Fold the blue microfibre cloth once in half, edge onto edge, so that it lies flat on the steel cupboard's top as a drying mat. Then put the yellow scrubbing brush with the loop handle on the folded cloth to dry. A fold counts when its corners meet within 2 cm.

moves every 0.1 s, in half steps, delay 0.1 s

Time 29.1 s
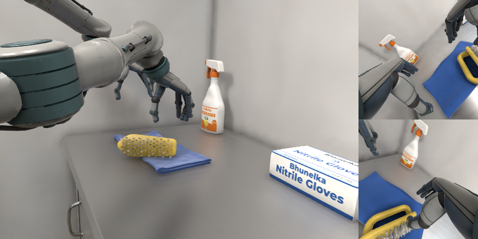C512 R491541435491599513581499559063t515508622i521587623m504586623r487587620l472588605e458510329 L463533474505600502404506472093t515506623i521399620m504396623r487397619l472400599e395462399

R503478400493500496500i500505499m500505500r500504500 L510504476501538493500t500503499i500499500m500501500
R502478401491500497500t500495500i500505499m500505500r500504500l500504498 L508504477500536492500t500497500i500501500m500502500r500502500l500502501
R501478400491500497500t500495500i500505499m500505500r500505500l500504498e525488412 L505504477500536492500t500500499i500501501m500503500l500499500
R501480400491500497500t500495500i500505499m501505500r500505500l500504498 L507506476499536493500t500498499i500503501m500504500r500502500l500499500
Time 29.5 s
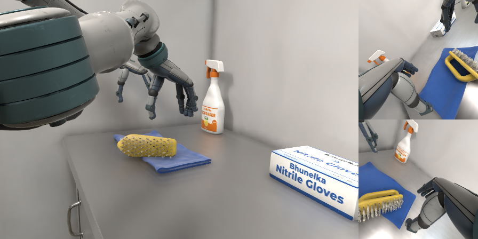C512 R492535413495599509581499559075t515503622i521593622m503593623r487593620l472593603e468505308 L466534469511599501401511499091t515505623i521400620m504398623r488400619l472402600e389461406

R503480400493500496500t500494500i500505499m501506500r500506500l500504498 L507506476499536493500t500498499i500501500l500501500
R503480400494500497500t500495500i500504499m500505500r500505500l500503498 L508506477499536493500t500497500i500503501m500503500r500503500l500503501e492510531
R502480401493500499500t500494500i500505499m500505500r501505500l500503498 L508504477497536492500t500499500i500501500m500499500r500502500l500503502e496514533
R502480407491500497500t500494500i500505499m500506500r501505500l500504498 L510506476497536492500t500495501i500503501m500501500r500503500l500503502
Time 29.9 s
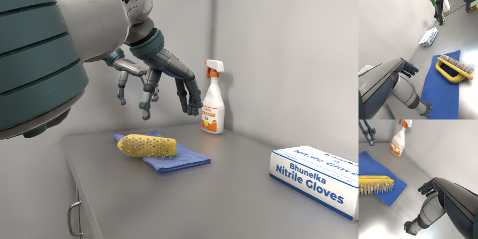C512 R492531392498600505581499559088t515496622i521598621m504599623r487600620l472598600e470503289 L467535463516599497405517526085t515502622i521403621m504402623r488403619l472403601e386463413

R504484419 L510506476497536492500t500498500m500503500l500497499
R502486435496500499500 L508506477496534493500t500497500i500503501r500502500l500502501
R501492462496500499500 L508506477494534494500m500504499
L508504477496536493500t500498500i500503501m500504500r500502500
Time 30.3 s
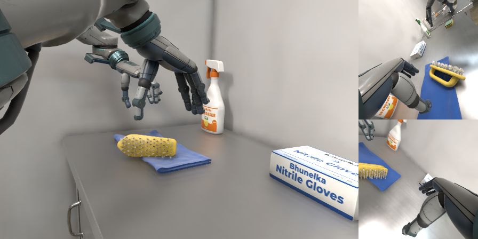C512 R493527374500600501581499559093t515490622i521603619m504605623r488605620l472602598e469501274 L469536458521597490416523550079t515499622i521406622m504404623r488406619l472404601e386466421

Rr500501499 L510506479496536493500t500501500i500501500m500499500r500502500l500503501
L510506479494536494500t500495500i500503501m500501500r500503500l500503501
L511506477493536496500t500498500m500503500e523532525
L510504476493536496500t500498500m500502500r500503500l500502501e526534522
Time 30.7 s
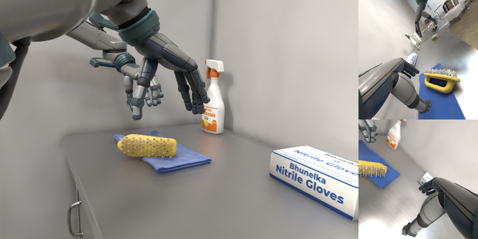C512 R493527373500600500581500559093t515490622i521603619m504605623r488606619l472602598e468501273 L471537453521596481434528570075t515497622i521408622m504406623r488408619l472408603e387472428

L510504476493536496500t500499500i500502500m500504500l500499500e526536522
L510506479493536496500t500498500m500501500r500503500l500502501e527540521
R500500500 L511506477493536496500t500493500i500504501m500502500
L511506477493536496500t500497500i500502501m500504500r500503500l500503501
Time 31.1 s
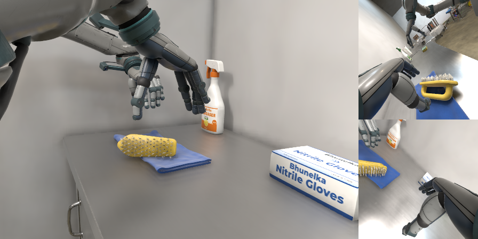C512 R493527373500600500581500559093t515490622i521603619m504605623r488606619l472602598e468501273 L473538447518594471456534583069t515494622i521412623m504410623r488411619l472409604e393480432

L511504477491536497500i500504501m500502500
L513504476491534497500t500499500i500502500m500504500r500503500l500503501
L511508474491534497500i500499500m500501500
L511510474492536500500t500496500i500501500m500501500r500502500l500503501
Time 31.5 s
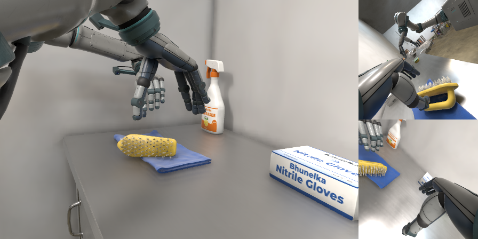C512 R493527372500600500581500559093t515490622i521603619m504605623r488606619l472602598e468501273 L475539442511592462481539590062t515490622i521415623m504412623r488414619l472412605e401490436

L512518470492536500500t499499500m500503500
L512528467492532500500r500501500l500501500
L507538470494522500500i500497500m500501500
L503540477t500495499i500501500m500501500
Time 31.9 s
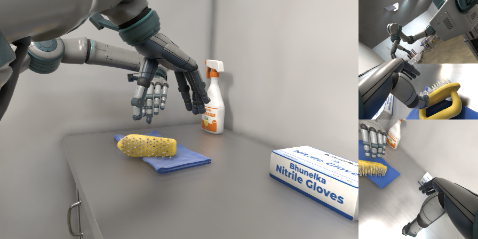C512 R493527372500600500581500559093t515490622i521603619m504605623r488606619l472602598e468501273 L477542435501589455504545589058t515488622i521416623m504415623r488416619l472415606e411504435

L500526486t500499500i500498500
Lt501495499i500501500m500502500
Lt500502500i500501500m500501500l500499500
Lt500498500i500499500m500501500
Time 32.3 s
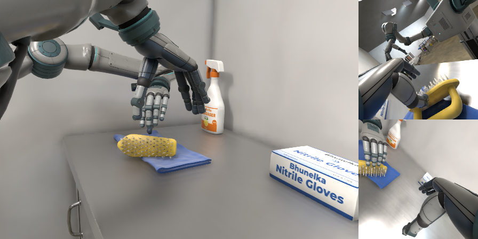C512 R493527372500600500581500559093t515490622i521603619m504605623r488606619l472602598e468501273 L478548432499589454508546589054t515485622i521415623m504417623r488416619l472415605e412505434

Lt500495499i500501500m500502499
Lt500503500m500500499l500501500
Lt500504500i500500499m500499500
L500500503i500501500
hold
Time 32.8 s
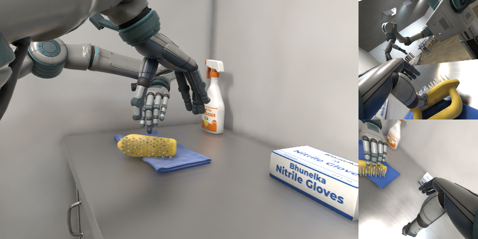C512 R493527372500600500581500559093t515490622i521603619m504605623r488606619l472602598e468501273 L478548432500589454508546589056t515487622i521416623m504417623r488416619l472415605e412505434

L500502500i500501500
hold
hold
L504518499
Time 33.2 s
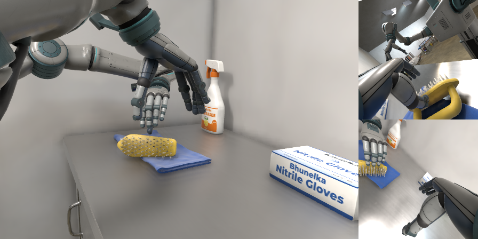C512 R493527372500600500581500559093t515490622i521603619m504605623r488606619l472602598e468501273 L478548433499589454508546589056t515488622i521417623m504416623r488416619l472415605e412505434

L506536497
L503544494
L501542493
L500532492
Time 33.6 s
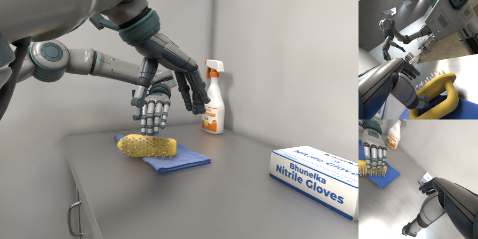C512 R493527373500600500581500559093t515490622i521603619m504605623r488606619l472602598e468501273 L478555432499589454508546588056t515488622i521417623m504416623r488416619l472415605e414508434

L500522494
L500512497
L500506500
hold
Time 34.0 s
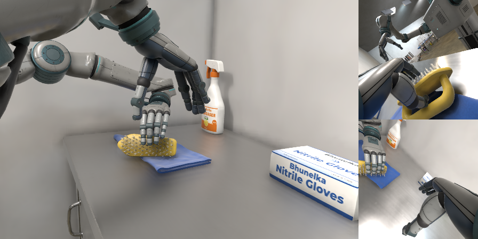C512 R493527372500600500581500559093t515490622i521603619m504605623r488606619l472602598e468501273 L478559431500589454508546589056t515487622i521417623m504416623r488416619l472415605e414509434

Lt500495500i500507500m500506500r500506500
Lt500489500i500513500m500512500r500512500l500505501
Li500513500m500512500r500512500
L500502500500500500500i500507500m500511500r500511500l500505501
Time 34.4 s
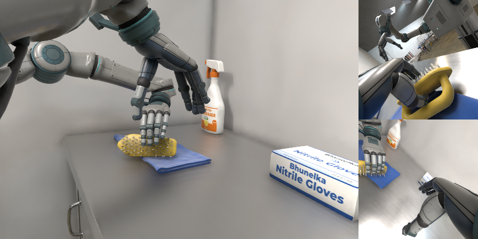C512 R493527372500600500581500559093t515490622i521603619m504605623r488606619l472602598e468501273 L478559431500589454508545589045t515482622i521423623m504422623r488421620l472416606e414508434

Lt500497500i500499500m500505500r500505500l500511502
Lt500504500i500503500m500500499r500501500l500512501
Lt501495498i500507499m500501499r500502499
Lt502486495i500512498m500503498r500503499l500501500
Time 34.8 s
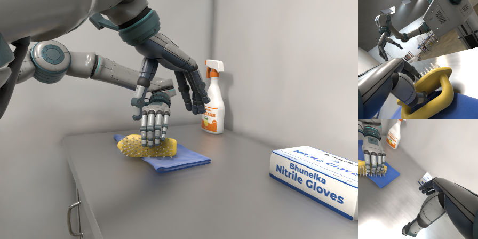C512 R493527372500600500581500559093t515490622i521603619m504605623r488606619l472602598e468501273 L478560431500589455508545589035t515479622i521428623m504429623r488429620l472427608e414508434

L500500500t502483495m500505499r500503499l500501500
L500490500t501480495i499513498m500508499
L500480500t501482495
L500468500t501480495i499514498r500501500l501502500
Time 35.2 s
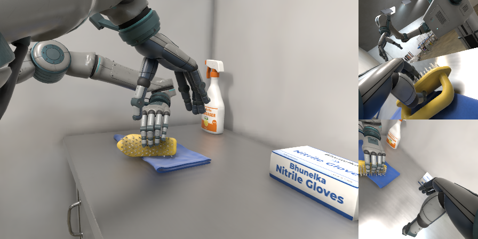C512 R493527372500600500581500559093t515490622i521603619m504605623r488606619l472602598e468501273 L478558431500589454508545589032t515478621i521432623m504432623r488431619l472431608e413507434

L500458500t502479494r500501500l501502500
L500450500t501481495i500512498e497480494
L500450500t501483495i500510498m500504499l500501500
L500468500t501485496i500508498m500503499
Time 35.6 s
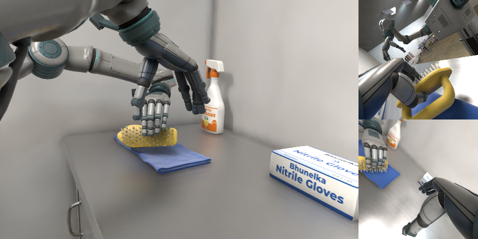C512 R493527373500600500581500559093t515490622i521603619m504605623r488606619l472602598e468501273 L478551431500589454508546589032t515480622i521433623m504433623r488432619l473432608e413505433

L500488500t501487497i500507499m500502500
Lt501488497i500506499
Lt501486497
L500500500503502500500t501489498
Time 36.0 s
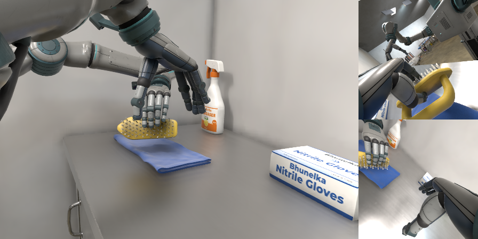C512 R493527373500600500581500559093t515490622i521603619m504605623r488606619l472602598e468501273 L478547431500589454508545589032t515480622i521433623m504433623r488432619l473433608e412503433

L501498504516506498500i500505499r500499500
L506498508528512497500t501490498
L507496510534516497500
L506496511535516495500t501488497
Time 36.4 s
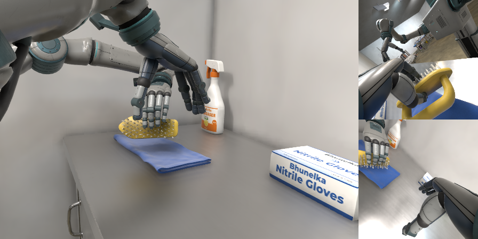C512 R493527373500600500581500559093t515490622i521603619m504605623r488606619l472602598e468501273 L479547432499594467514533593032t515481622i521433623m504433623r488432619l473433608e415501429

L504496513537516494500
L504498513535514493500t501487497i500506499m501503499
L504498510534514491500t501486497
L504498510534516491500
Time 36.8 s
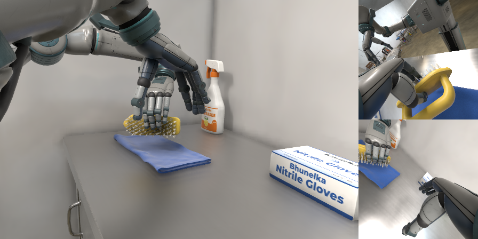C512 R493527372500600500581500559093t515490622i521603619m504605623r488606619l472602598e468501273 L480547436501600493525507596032t515480622i521433623m504433623r488431619l473433608e416493423

L504500513535518490500i499507499
L504502513534518488500
L503502514532518487500
L503504514532520487500t501489498i500507499e494458455
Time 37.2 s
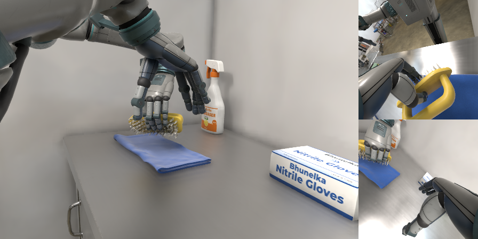C512 R493527372500600500581500559093t515490622i521603619m504605623r488606619l472602598e468501273 L482547439508599515536484592032t515480622i521432623m504433623r488431619l473433608e415487417

L502506516530522487500e494460455
L503506514528522486500t501490498i500506499e490464462
L503508517527524484500t501491498e486468466
L503512517525526483500e484470468
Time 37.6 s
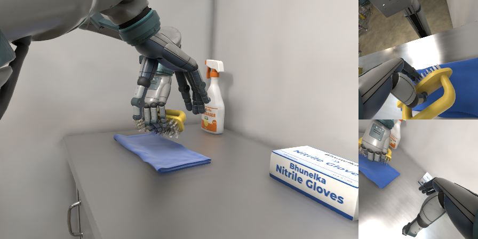C512 R493527372500600500581500559093t515490622i521603619m504605623r488606619l472602598e468501273 L483549443521592534546460579032t515480622i521433623m504433623r488431619l473433608e414478409

L503512517524526484500
L503514517522526483500t501490498
L502516518521528481500t501489498
L500518517520526480500
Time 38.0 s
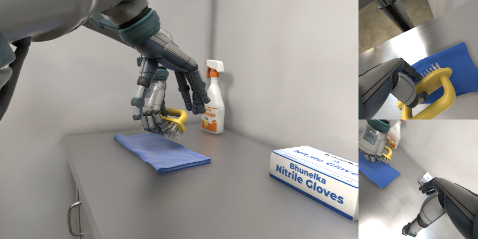C512 R493527372500600500581500559093t515490622i521603619m504605623r488606619l472602598e468501273 L485552448542579544554439558032t515480622i521433623m504433623r488431619l473433608e409471402

L502524513515520484500
L501528507510512490500
L501518504504506496500
hold
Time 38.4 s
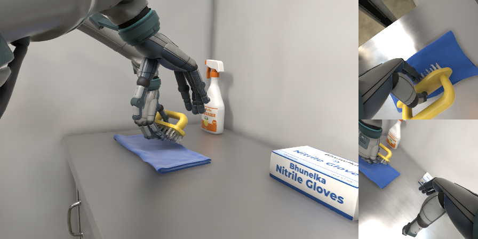C512 R493527372500600500581500559093t515490622i521603619m504605623r488606619l472602598e468501273 L485557450555570545554429544032t515480622i521433623m504433623r488431619l473433608e407470401

hold
Lt500491498
L499500499
L501510501
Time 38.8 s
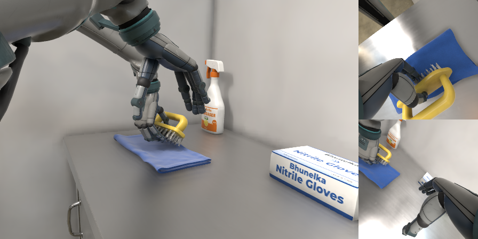C512 R493527372500600500581500559093t515490622i521603619m504605623r488606619l472602598e468501273 L485557451556570545555428544032t515480622i521433623m504433623r488431619l473433608e407470401

L506518503
L506520503t501490498
L501516501
hold
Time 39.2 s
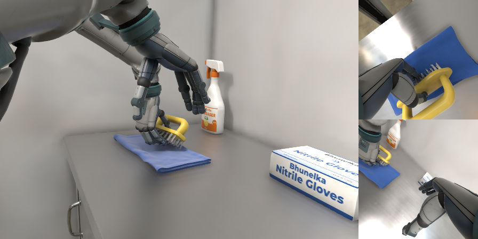C512 R493527373500600500581500559093t515490622i521603619m504605623r488606619l472602598e468501273 L486561451556570545555429544032t515480622i521433623m504433623r488431619l473433608e409471402

hold
hold
hold
L500502500
L500506500t501493498i500504499m500502499
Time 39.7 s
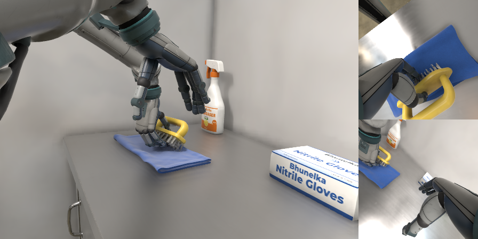C512 R493527372500600500581500559093t515490622i521603619m504605623r488606619l472602598e468501273 L486561451556570545555428544032t515480622i521433623m504433623r488431619l473433608e409471402

L499504499t500497500i500501500m500501500
L496502496t500501500i500499500m500499500r500499500l500499500
L490500493499500501500t500503500i500496500m500496500r500496500l500496500
L486498489496500504500t501504500i500494500m500494500r500494500l500495500
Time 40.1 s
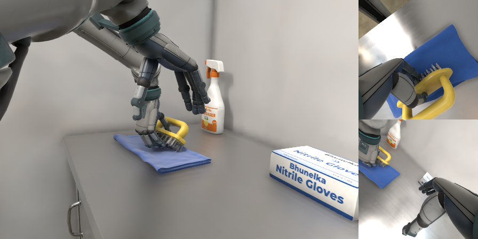C512 R493527372500600500581500559093t515490622i521603619m504605623r488606619l472602598e468501273 L486562451556570545554428544034t515482622i521432623m504433623r488431619l473433608e409471402

L483496486493500507500t501505500i500490500m500491500r500494500l500493500e497494494
L481496485492500509500t500502500i500493500r500495500l500494500
L481494485492500511500t500497500l500494499
L480492483492500511500i500500499m500499500
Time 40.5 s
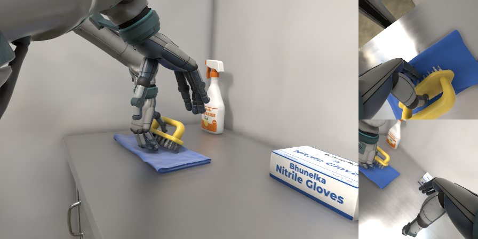C512 R493527373500600500581500559093t515490622i521603619m504605623r488606619l472602598e468501273 L482561448553574542558433546047t516486622i521423623m504424623r488425619l473425608e408470401

L480488483492500511500i500501500
L477486483490500510500i500499500m500499500r500499501l500498500
L474480480490500510500i500499500
L470472476492500511500t499505500i500495500m500495500r500494500l499495499
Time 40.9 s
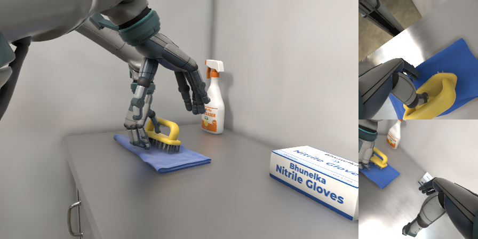C512 R493527372500600500581500559093t515490622i521603619m504605623r488606619l472602598e468501273 L477559444546581537563441550044t516482622i521423623m504423623r488423619l473421607e406469402

L467456473492500511500t499508500i500494500m500494500r500493500l499494499
L464442471492498511500t499506500i500496500m500496500r500495500l500496499
L467428473492498511500t500513500i500487499m500487500r500488500l501492497e469478486
L473416476490500513500t500505500i500494500m500494500r500495500l500495498e473484490
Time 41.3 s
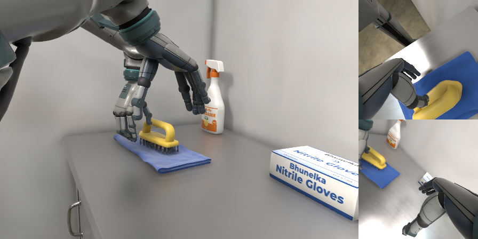C512 R493527372500600500581500559093t515490622i521603619m504605623r488606619l472602598e468501273 L469548437539587531568450555056t515489622i521417623m504417623r487416620l472416606e398463399

L480416483490500513500t500515499i500485497m500485499r500485500l499488495e482492499
L487428490490500513500t500515499i500486496m500485499r500487500l499489495e492496506
L494458497493500507500e500500506
L500486500497500503500r500495500
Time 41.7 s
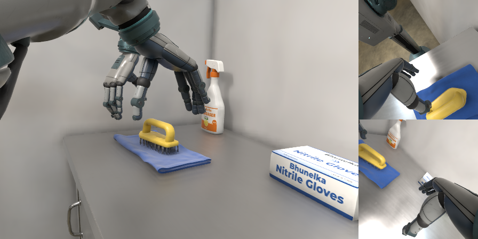C512 R493526372500600500581500559093t515490622i521603619m504605623r488606619l472602598e468501273 L465532434531592525572460557091t515505622i522400620m504399623r487399620l472403600e395461399

hold
Lt500501500r500497500
hold
hold
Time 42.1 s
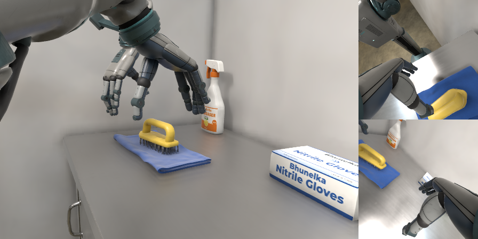C512 R493527372500600500581500559093t515490622i521603619m504605623r488606619l472602598e468501273 L465531434531592525572461557093t515509622i522396619m504395622r487396620l472400599e395462399

hold
hold
hold
hold
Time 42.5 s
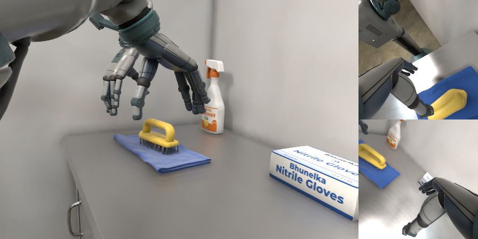C512 R493527372500600500581500559093t515490622i521603619m504605623r488606619l472602598e468501273 L465531434531592525572461557093t515510622i522396619m504395622r487394620l472400599e395462399

hold
hold
hold
hold
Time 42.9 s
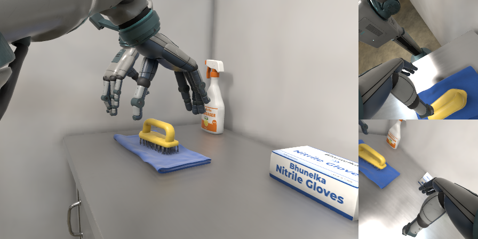C512 R493527372500600500581500559093t515490622i521603619m504605623r488606619l472602598e468501273 L465531434531592525572461557093t515510622i522396619m504395622r487394620l472400599e395462399

done
